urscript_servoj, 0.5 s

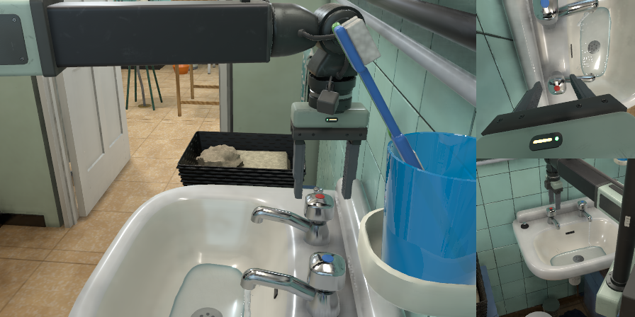R joints -58 258 0 -90 97, 467 657 171, 0 0 -100, -64 -77 0, 68. Torso joints 727. Camera 879 150 508, -72 57 -40, 62 78 0
servoj([-1.0046, 0.258, -0.0005, -1.5711, 1.6941])
rq_move(98)
set_torso([0.727])

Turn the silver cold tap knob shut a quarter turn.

servoj([-0.9512, 0.250, 0.0017, -1.5700, 1.2732])
set_torso([0.728])
